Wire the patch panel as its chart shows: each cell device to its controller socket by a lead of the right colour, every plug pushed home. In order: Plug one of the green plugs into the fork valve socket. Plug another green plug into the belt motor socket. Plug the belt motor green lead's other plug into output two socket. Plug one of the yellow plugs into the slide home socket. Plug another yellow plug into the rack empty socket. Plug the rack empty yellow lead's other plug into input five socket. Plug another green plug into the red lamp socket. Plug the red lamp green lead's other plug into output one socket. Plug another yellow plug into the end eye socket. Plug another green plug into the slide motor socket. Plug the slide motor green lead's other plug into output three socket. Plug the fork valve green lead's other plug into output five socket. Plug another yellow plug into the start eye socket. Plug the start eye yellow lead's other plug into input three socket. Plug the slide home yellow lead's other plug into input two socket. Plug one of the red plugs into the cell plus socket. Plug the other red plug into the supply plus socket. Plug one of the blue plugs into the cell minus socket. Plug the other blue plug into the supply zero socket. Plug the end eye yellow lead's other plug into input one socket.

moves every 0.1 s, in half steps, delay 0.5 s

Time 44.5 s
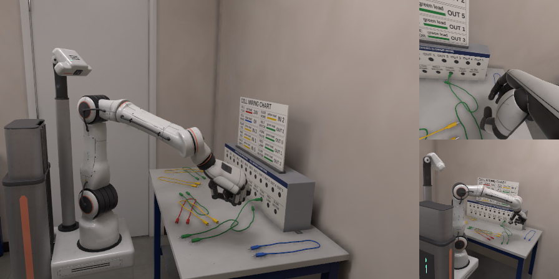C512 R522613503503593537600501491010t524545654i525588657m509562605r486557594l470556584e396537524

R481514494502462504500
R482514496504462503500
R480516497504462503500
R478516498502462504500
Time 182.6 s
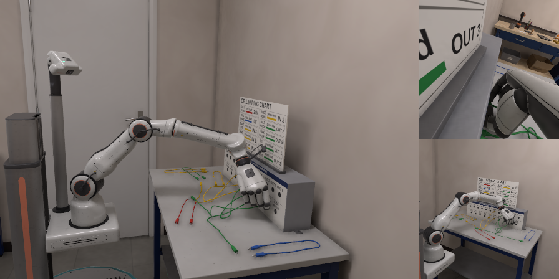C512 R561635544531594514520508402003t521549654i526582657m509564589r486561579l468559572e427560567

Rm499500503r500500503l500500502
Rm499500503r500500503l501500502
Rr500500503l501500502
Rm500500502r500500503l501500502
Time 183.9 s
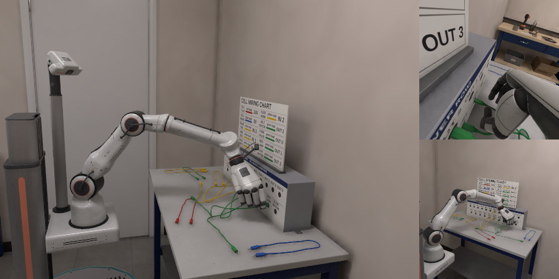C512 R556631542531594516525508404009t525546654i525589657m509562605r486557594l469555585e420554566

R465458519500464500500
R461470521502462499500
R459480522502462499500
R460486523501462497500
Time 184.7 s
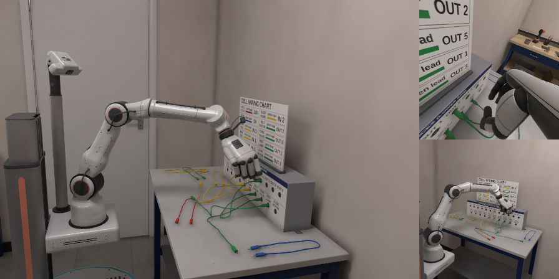C512 R544603548526593525554507416009t525545654i525589657m509562605r486557594l470556585e401543565

R471496518504470498500
R473498517504470498500
R474498516502470499500
R474498516502472499500
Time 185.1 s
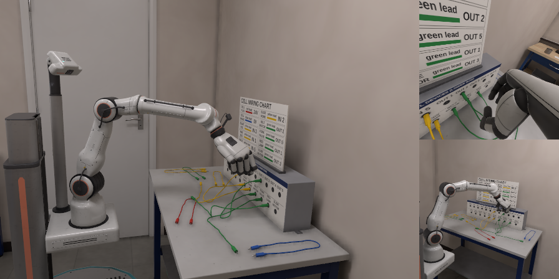C512 R537601553520593530575506434009t525545654i525589657m509562605r486557594l470556585e393540564

R474498516502470499500
R474498516502470499500
R475500518503470501500
R474498519504468500500
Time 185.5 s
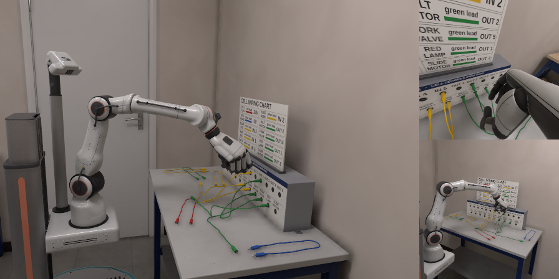C512 R531601557514593534587505451009t525545654i525589657m509562605r486557594l470556585e389539564

R474500519504466500500
R471500518503464501500
R470500521503464501500
R470500521504464500500
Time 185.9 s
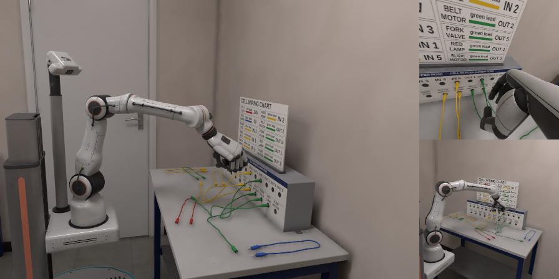C512 R525601561507593537596504472009t525545654i525589657m509562605r486557594l470556585e387539563

R468502521504462500500
R468504521503462501500
R469504523503462501500
R469504523503462501500
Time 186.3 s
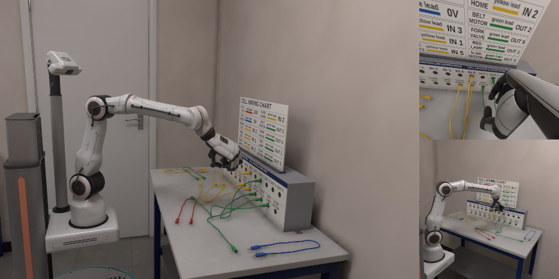C512 R518601565496592538600504501009t525545654i525589657m509562605r486557594l470556585e388539562

R468506524504462503500
R468508524504462503500
R468514524504462503500
R469520523504462503500
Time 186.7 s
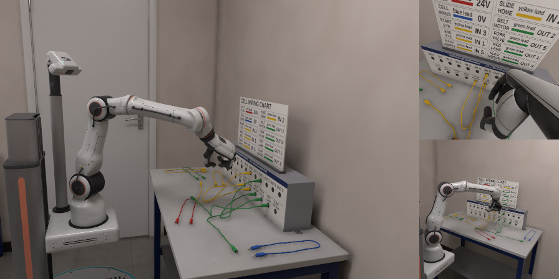C512 R511602570486592536596502529009t525545654i525589657m509562605r486557594l470556585e391540561

R473528521504462503500
R476536519502462504500
R479546516502462504500
R482554514502462504500
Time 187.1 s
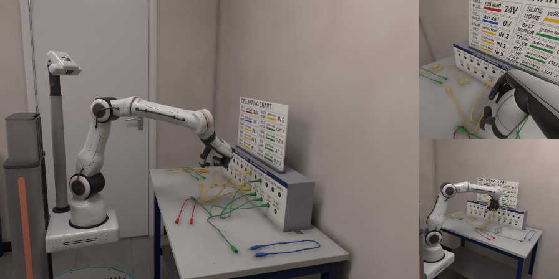C512 R505603575478592533585501552009t525545654i525589657m509562605r486557594l470556585e394541560

R485564510502468504500
R487574509502472504500
R489578506502484504500
R491574505
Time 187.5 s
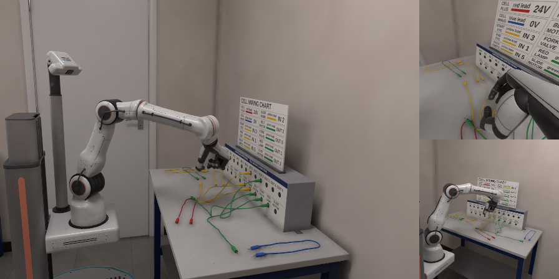C512 R499609579470592526567501575009t525545654i525589657m509562605r486557594l470556585e400543559

R492552502
R496528500
R497514499
R497508499
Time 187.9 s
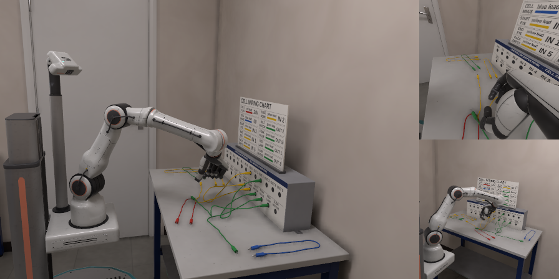C512 R495625581462591518544500590009t525545654i525589657m509562605r486557594l470556585e411548559

hold
hold
hold
R488506504
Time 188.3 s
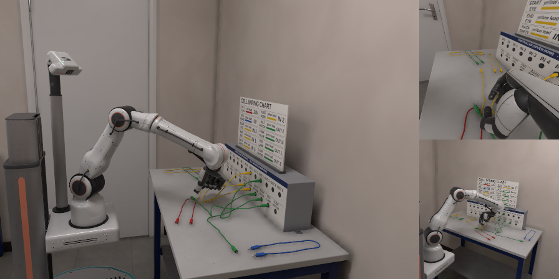C512 R494635582461590518544500590009t525545654i525589657m509562605r486557594l470556585e412549558

R479516507
R469526510
R463534511501502497500
R471536509
